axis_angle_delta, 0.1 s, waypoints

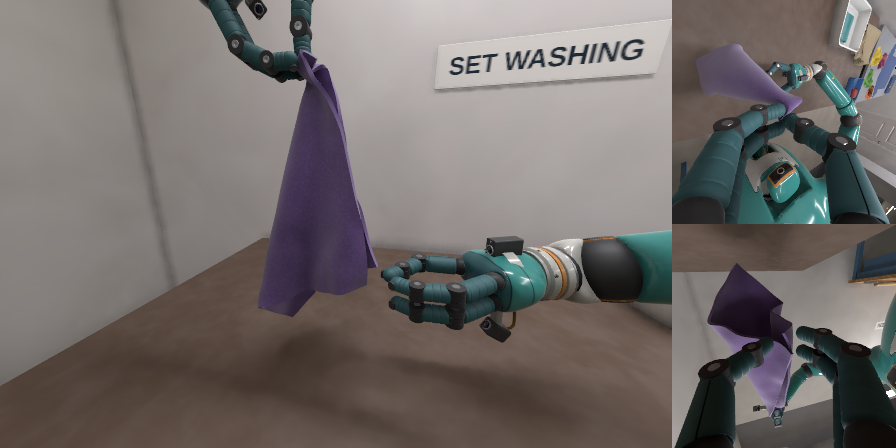R 443 13 156, -26 96 -8, -97 -26 0, 24, tips 0 -20 145, 12 21 146, -12 21 146. L 447 134 397, 5 -61 -79, 8 -79 61, 0, tips 0 7 144, 12 -7 145, -12 -6 145. Base. Head 15 15. Camera 198 24 290, 93 25 -26, 26 -97 0

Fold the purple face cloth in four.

right position: -0.1 0.4 -0.1; rotation: 1.00 0.01 0.08 0.6; gripper: 2.2; thumb: 0.0 -0.1 0.1; index: 0.0 -0.1 0.0; middle: 0.0 -0.1 0.0
left position: 0.0 0.0 0.0; rotation: -0.09 0.56 0.83 0.1; thumb: 0.0 -1.2 -0.6; index: 0.0 0.8 -0.4; middle: 0.0 0.7 -0.3
base: 0.0 0.0 0.0
head: -0.4 0.0
